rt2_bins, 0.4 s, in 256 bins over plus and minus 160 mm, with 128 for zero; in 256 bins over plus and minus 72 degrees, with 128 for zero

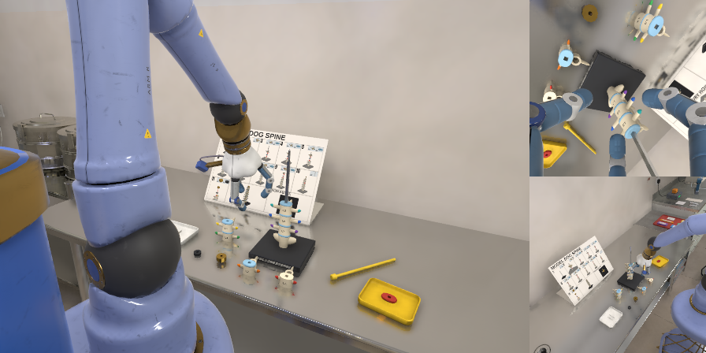R 457 -88 200, 36 -13 -92, 87 -29 38, 57, tips 0 -37 147, 31 18 147, -32 18 147. Base. Camera -270 -190 525, 93 8 -35, 10 -99 4

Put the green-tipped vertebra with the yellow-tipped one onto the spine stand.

0 168 163 112 136 150 129 152 128 128 128 128 128 128 128 128 128 128 128 128
